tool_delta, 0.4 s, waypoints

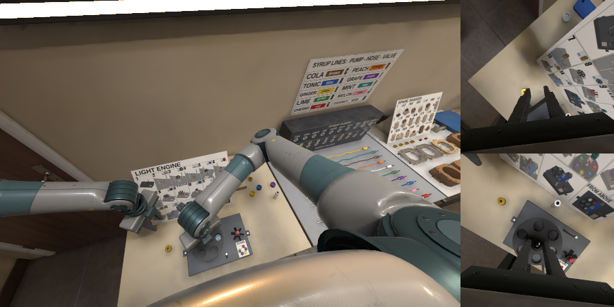R -93 686 131, 0 100 0, 77 0 64, 31. L -300 662 189, 0 100 0, 24 0 97, 35. Base. Camera 809, 0 76 65, 100 0 0

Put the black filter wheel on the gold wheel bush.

R501500512500500500469 L500500500 B500500500
